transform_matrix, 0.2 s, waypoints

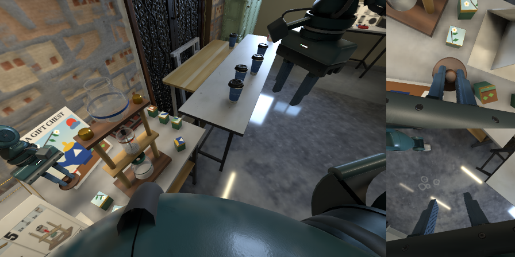R 335 -310 446, 0 0 -100, 99 11 0, 46. L 425 348 151, -21 -30 -93, -81 58 0, 18. Base. Head -15 48. Camera 105 -20 652, 65 -17 -74, -26 -97 0
right matrix: -0.115 0.993 0.003 0.335 0.993 0.115 -0.001 -0.310 -0.002 0.002 -1.000 0.446; gripper: 0.046
left matrix: -0.542 -0.812 -0.214 0.425 -0.754 0.583 -0.302 0.348 0.370 -0.003 -0.929 0.151; gripper: 0.018
base: 0.000 0.000 0.000
head: -0.261 0.839

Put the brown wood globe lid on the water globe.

right matrix: -0.115 0.993 0.002 0.335 0.993 0.115 -0.001 -0.310 -0.002 0.002 -1.000 0.446
left matrix: -0.542 -0.812 -0.217 0.430 -0.753 0.584 -0.303 0.350 0.373 -0.001 -0.928 0.195; gripper: 0.010
head: -0.264 0.838
